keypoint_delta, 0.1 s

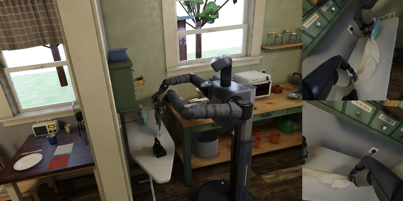R -19 667 1599, -2 98 -22, -100 -1 3, 0, tips 15 40 125, 16 54 126, 7 45 63, -10 43 56, -22 42 51. L 15 683 1427, 0 100 0, 88 0 -47, 0, tips 15 -39 125, 16 -54 126, 6 -44 67, -10 -42 60, -21 -41 54. Camera 1794, -4 36 93, 99 10 0

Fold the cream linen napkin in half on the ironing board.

R519481507494498492494498497t501513496i502485494m500499501r500500500l501499501 L516481503500500500500500500t501494498i501505498m500500499r499500499l500500499
